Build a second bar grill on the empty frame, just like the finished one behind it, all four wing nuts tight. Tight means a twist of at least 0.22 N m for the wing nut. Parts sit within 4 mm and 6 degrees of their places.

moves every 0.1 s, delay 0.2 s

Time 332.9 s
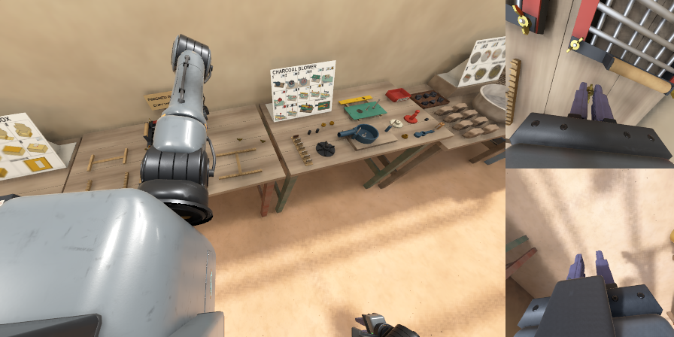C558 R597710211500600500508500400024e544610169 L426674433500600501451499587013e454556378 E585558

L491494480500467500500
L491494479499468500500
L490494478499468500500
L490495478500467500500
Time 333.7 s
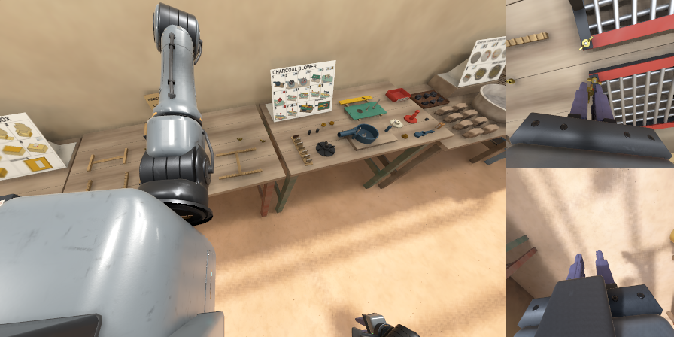C558 R597710211500600500509500400024e544610169 L419668416500600501400500510013e450541374 E585558

L494497485499478500500e452488478
L494496485499478500500e449494476
L495498488500483500500e459499480
L497499492500490500500e474502486
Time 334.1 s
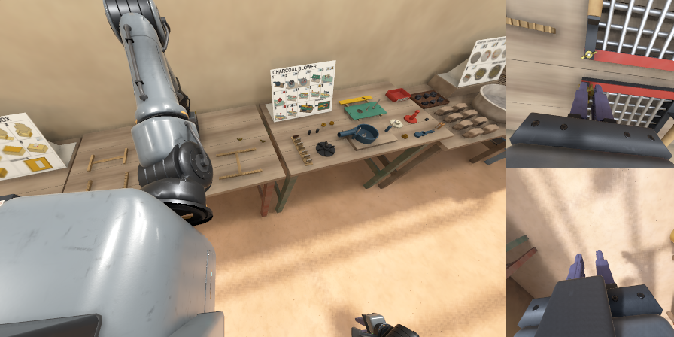C558 R601714211500600500509500400024e549615169 L420671410500600501402500479013e435538365 E585558

L499499497499495500500e488502493
hold
L500500501500500500500
hold
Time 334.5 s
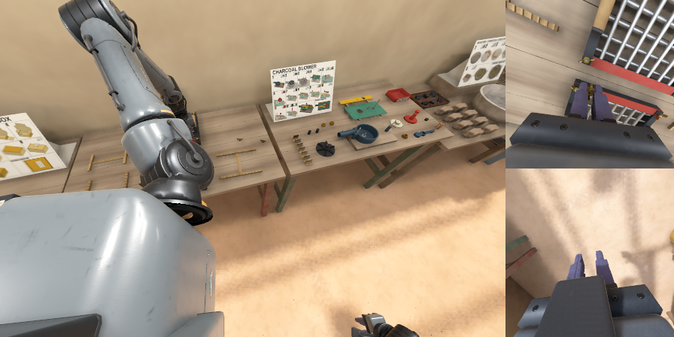C558 R601715211500600500509500400024e549615169 L418671405500600500409500458013e422539359 E585558

hold
B500500508
B500500524
B500500541
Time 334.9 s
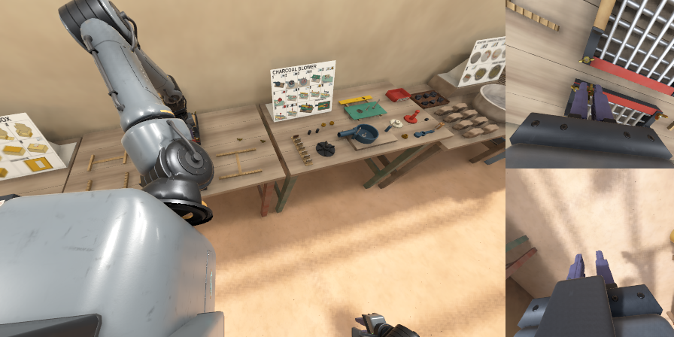C558 R601714211500600500509500400024e549615169 L418671405500600500409500458013e422539359 E585558

B500500554
B500500562
B500500565
B500500562
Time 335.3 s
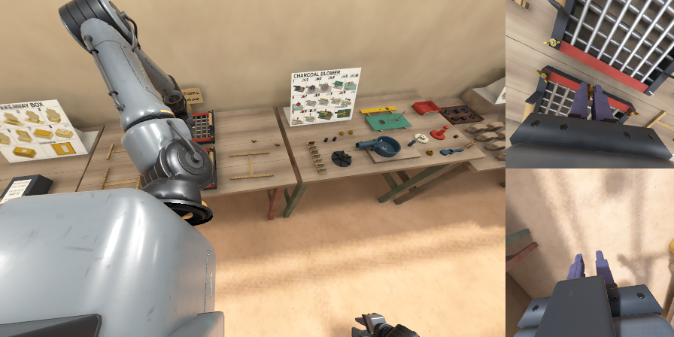C558 R602710209500600500510500401024e550611167 L417666402500600500410500457013e422534355 E585558

B500500555
B500500542
B500500525
B500500509
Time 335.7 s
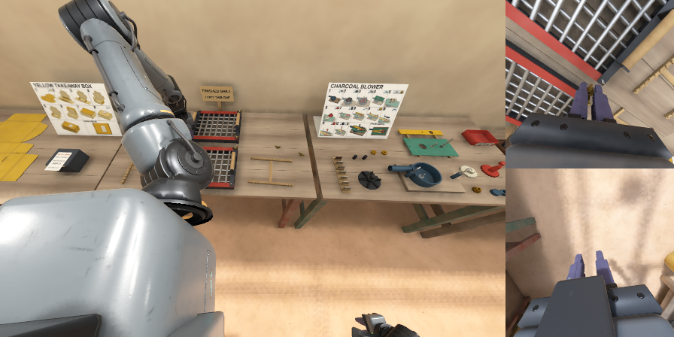C558 R602713211500600500511500401024e549614166 L415669402500600500410501456013e423537356 E585558

hold
hold
hold
hold
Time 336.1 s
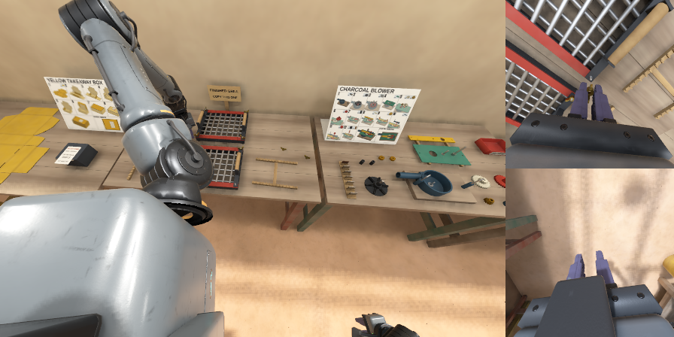C558 R599712209500600499509499400024e547613168 L416668404500600500409500458013e420537358 E585558

R500500500 L499504500
L499509501e494509501
L499513501e490515500
L498516501e489517500
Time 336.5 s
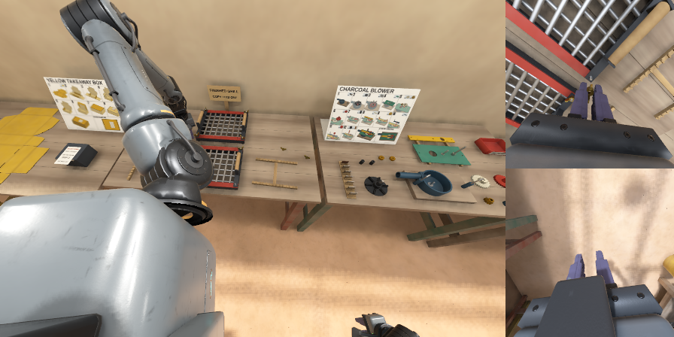C558 R599712209500600500509500400024e547613167 L416669404500600500409500458013e421537358 E585558

L497517500e489518500
L498516500500500501500e490517500
L499513500e492514499
L499509500e494510499
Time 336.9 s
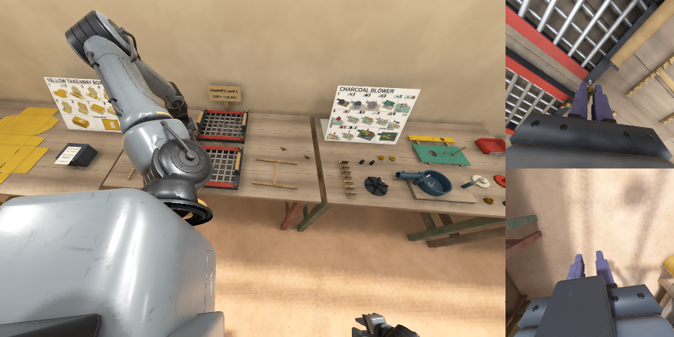C558 R599712209500600500509500400024e547613167 L415677404500600500409500458013e416544358 E585558

L500507499e495508499
L500506500e496507499
L500504500
hold
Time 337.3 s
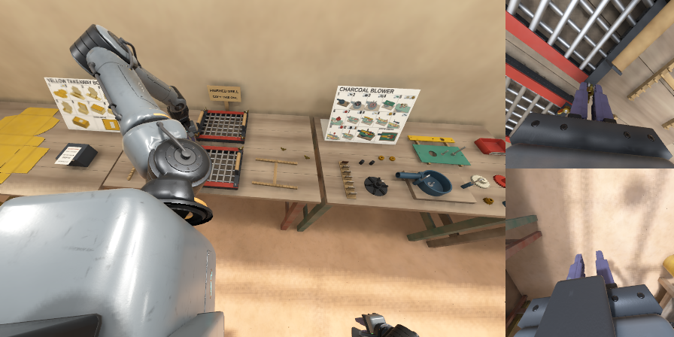C558 R599713209500600500509500400024e547613168 L415681404500600500409500458013e413550358 E585558

hold
hold
L500501500e496504498
L500502501e494506497
L500502500e494506497
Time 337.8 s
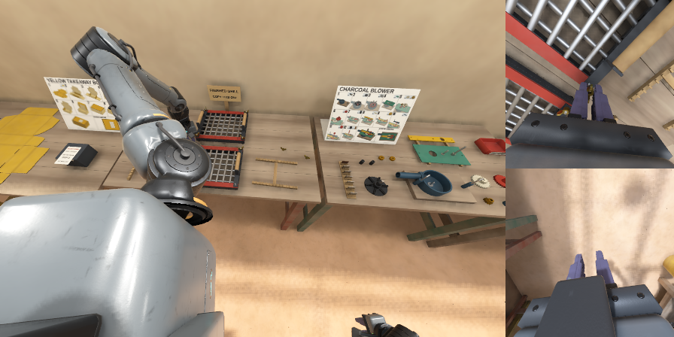C558 R599712209500600500509500400024e547613168 L415682404500600500409500458013e412551358 E585558

L500502500e495505497
L500502500e495505497
L500502500e495505497
L500502500e496505498
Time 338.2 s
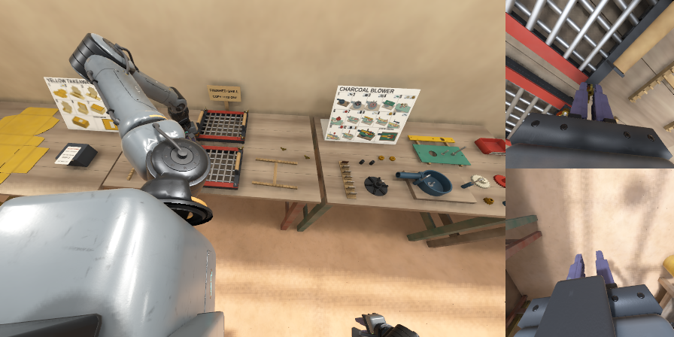C558 R599712209500600500509500400024e547613168 L415682404500600500409500458013e410553356 E585558

L500503500e497505498
hold
L500502500
hold
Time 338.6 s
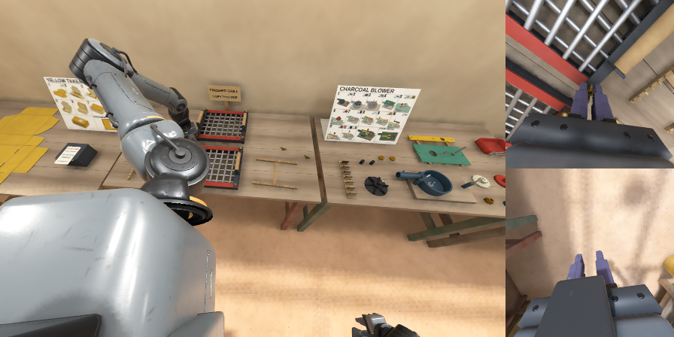C558 R599709211500600500509500400024e547609169 L414680405500600500410500457013e408552356 E585558

L500502501
L500502500
L500502500
L500502500
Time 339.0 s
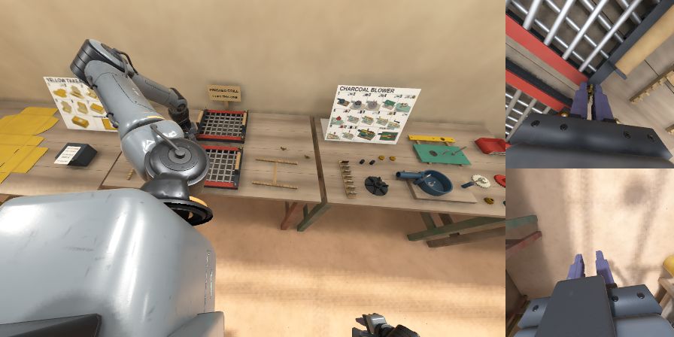C558 R599708211500600500510500400024e547609168 L414680405500600500410500457013e408552356 E585558

L500503501
L500500500
hold
hold
hold
